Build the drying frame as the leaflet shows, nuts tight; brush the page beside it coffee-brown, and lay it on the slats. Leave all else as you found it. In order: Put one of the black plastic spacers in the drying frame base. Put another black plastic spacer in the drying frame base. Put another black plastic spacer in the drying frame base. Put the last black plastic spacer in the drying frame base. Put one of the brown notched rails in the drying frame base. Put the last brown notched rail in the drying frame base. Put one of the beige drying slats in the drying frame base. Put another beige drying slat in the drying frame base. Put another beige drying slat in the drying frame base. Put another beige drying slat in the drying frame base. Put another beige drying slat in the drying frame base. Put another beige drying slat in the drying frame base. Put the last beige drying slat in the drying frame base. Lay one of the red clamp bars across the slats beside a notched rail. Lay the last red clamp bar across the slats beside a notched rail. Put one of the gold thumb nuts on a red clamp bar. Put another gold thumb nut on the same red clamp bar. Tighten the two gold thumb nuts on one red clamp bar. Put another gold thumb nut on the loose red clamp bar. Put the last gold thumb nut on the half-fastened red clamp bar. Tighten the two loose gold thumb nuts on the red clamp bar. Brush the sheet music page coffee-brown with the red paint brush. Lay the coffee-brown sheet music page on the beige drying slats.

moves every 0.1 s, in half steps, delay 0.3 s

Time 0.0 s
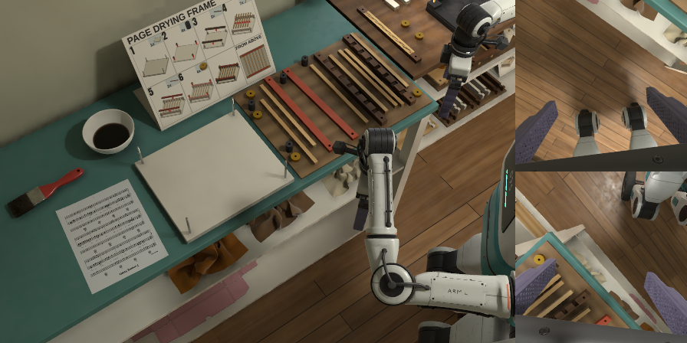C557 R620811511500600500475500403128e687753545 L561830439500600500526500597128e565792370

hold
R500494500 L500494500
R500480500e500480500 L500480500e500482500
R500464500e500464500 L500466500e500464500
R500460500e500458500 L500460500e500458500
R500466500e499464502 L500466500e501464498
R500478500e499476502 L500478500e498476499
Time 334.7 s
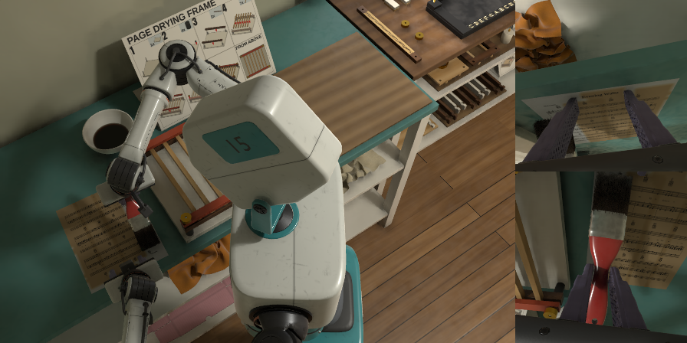C557 R412833445481593532413500451023e449757494 L409858410467576556413500450066e437794298

R500502500498500499500
hold
hold
R497504501
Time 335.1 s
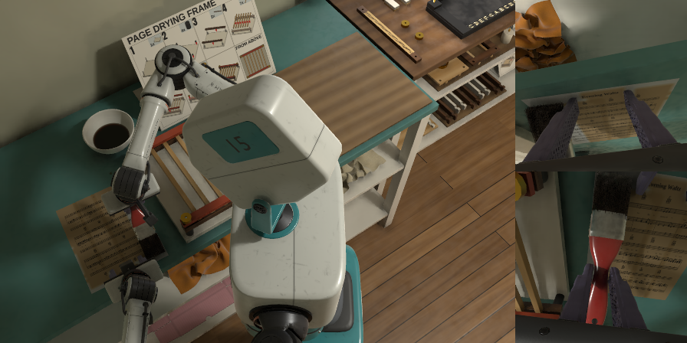C557 R414836442482593532413500451023e447759492 L409858410467576556413500450066e437794298

R496508502
R496510502500498500500
R498508503
R497506505
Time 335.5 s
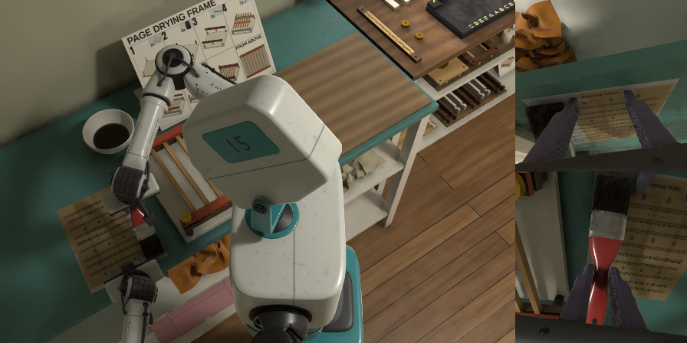C557 R413837442482593531413500451023e447759492 L409858410467576556413500450066e437794298

R495504511503500502500
R489500521506500502500
R483496530508500503500
R478494541508500505500
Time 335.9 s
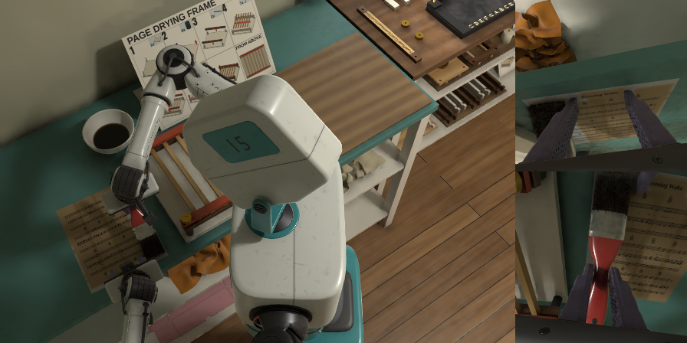C557 R413838443482594531413500450023e448760492 L409858410467576556413500450066e437794298

R474492547510500507500
R472492551513500506500
R472492551513500506500
R471492552512500508500
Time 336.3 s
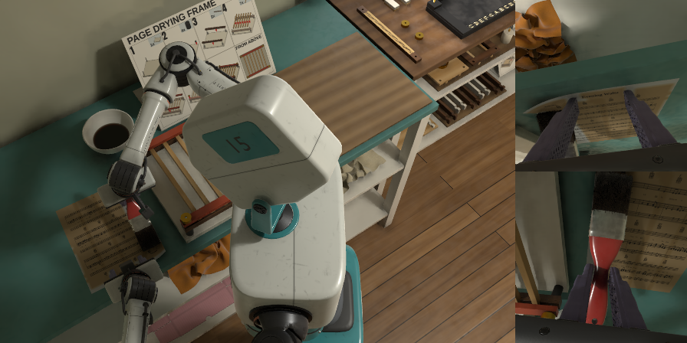C557 R409837450480592534413500450023e449759495 L409858410467576556413500450066e437794298

R469492551510500507500
R470492550510500507500
R473492549511500505500
R473492549513500506500
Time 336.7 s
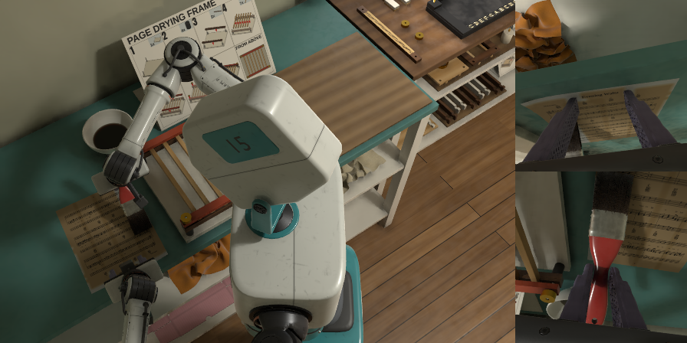C557 R403835461477588541413500450023e452759498 L409858410467576556414500450066e437794298

R473494549512500508500
R472494551512500508500
R472494551511500505500
R471494548511500505500e505494503
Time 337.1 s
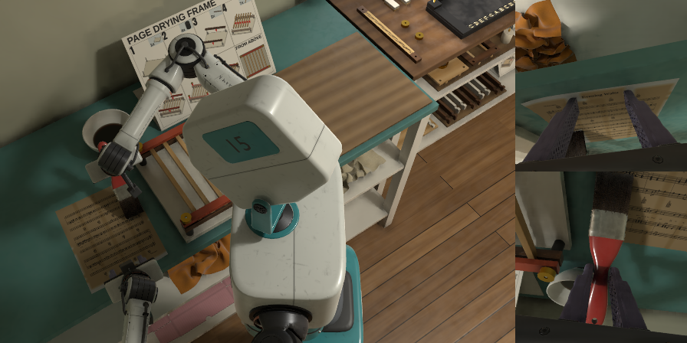C557 R397833471473584547413500450023e455758500 L409858410467576556414500450066e437794298

R473494549512500508500e507494504
R473494549512500508500
R474496547510500507500
R475496541510500507500
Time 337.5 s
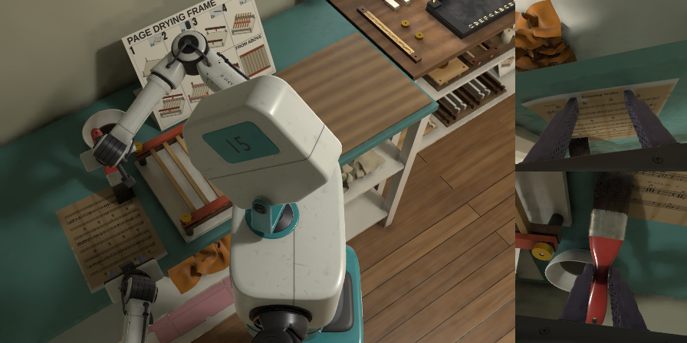C557 R391831482470580553413500450023e457758502 L409858410467576556414500450066e437794298

R482498531508500505500
R487498523
R491500513504500501500
R496502507
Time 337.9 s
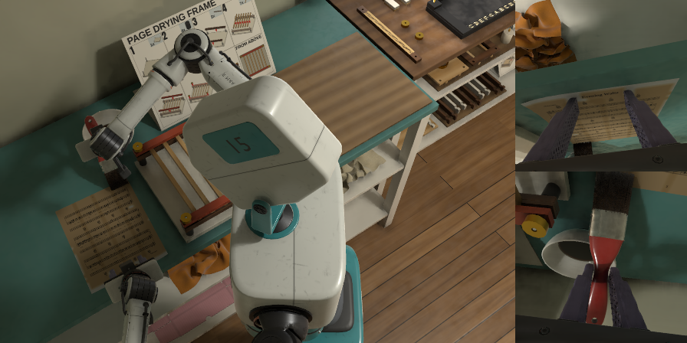C557 R386830491467575557413500450023e458758503 L409858410467576556414500450066e437794298

R499502502502500501500
hold
hold
R496488502500500500500
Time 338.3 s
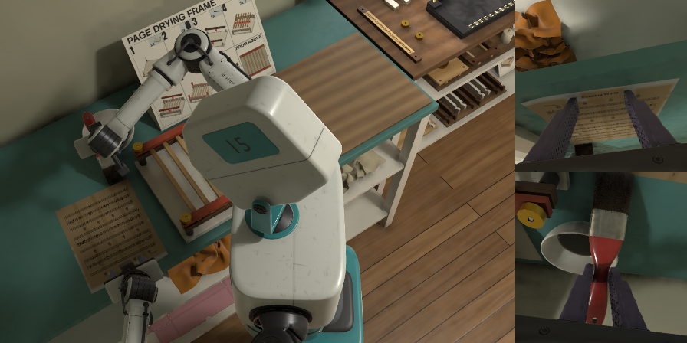C557 R384829493467574559413500450023e458758504 L409858410467576556414500450066e437794298

R497476501497500498500
R503478492490500493500
R509490482482500491500
R518506462475500486500
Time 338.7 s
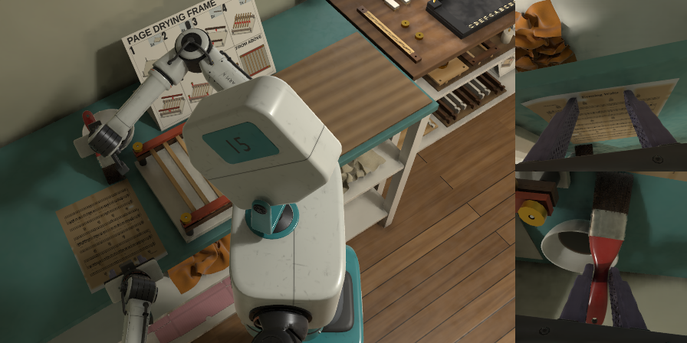C557 R384828494467574559413500450023e459758504 L409858410467576556414500450066e437794298

R526522445472498484500
R529538440472498484500
R529546445472500484500
R523542458479500489500
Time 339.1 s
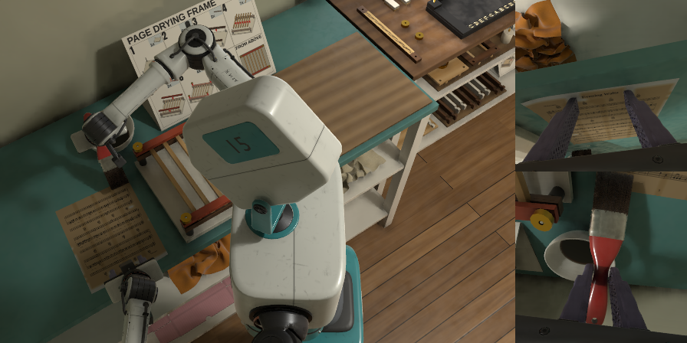C557 R387827488473584547413500450023e460756505 L409858410467576556414500450066e437794298

R513530473489500495500
R506518487
hold
hold
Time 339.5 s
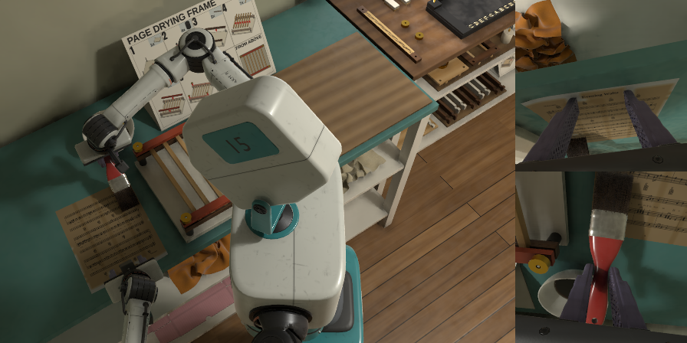C557 R393836477482593532413500450023e460759505 L409858410467576556414500450066e437794298

hold
R499504502
R499508502
R498510503
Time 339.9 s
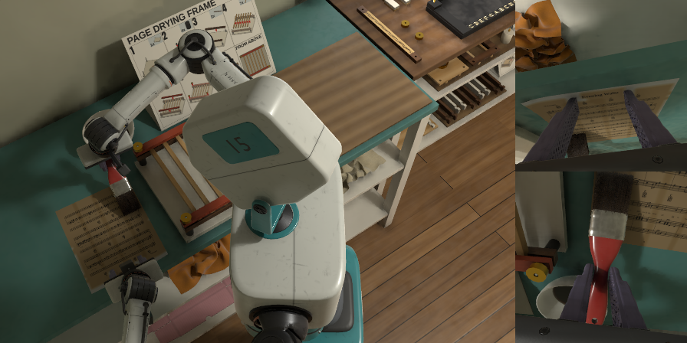C557 R393837476482593531413500450023e460760505 L409858410467576556414500450066e437794298

R496510502
R498508503
R496502507503498502500
R493498514509498504500
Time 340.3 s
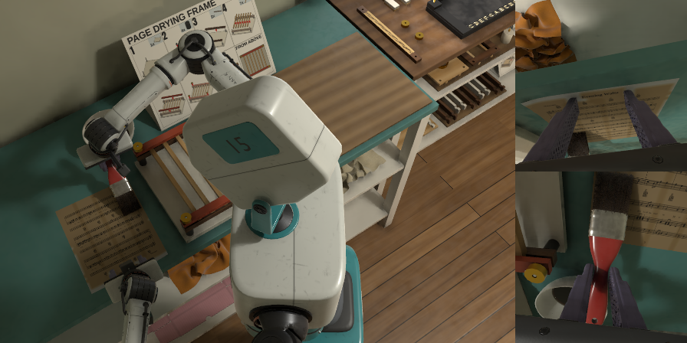C557 R393838477482593531413500450023e460760505 L409858410467576556414500450066e437794298

R490494520513500506500
R484488528516500508500
R480486535520500510500e496488495
R478484538521500511500
